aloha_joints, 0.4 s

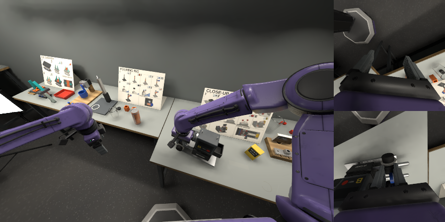R joints 132 15 38 115 -49 -55 116, 438 -95 978, 8 -5 -100, 51 86 0, 25. L joints 136 73 43 124 -51 -98 15, 410 301 1040, -1 0 -100, 87 50 -1, 82. Torso joints 818. Base. Camera 132 -3 1536, 70 -3 -71, -4 -100 0
[2.373, 1.274, 0.759, 2.171, -0.884, -1.714, 0.266, 0.88, 2.309, 0.264, 0.672, 1.999, -0.863, -0.955, 2.026, 0.27, 0.818, 0.000, 0.000, 0.000]

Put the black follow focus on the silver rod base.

[2.371, 1.275, 0.758, 2.172, -0.888, -1.712, 0.265, 0.88, 2.383, 0.370, 0.597, 2.142, -0.944, -0.922, 2.030, 0.00, 0.819, 0.000, 0.000, 0.000]
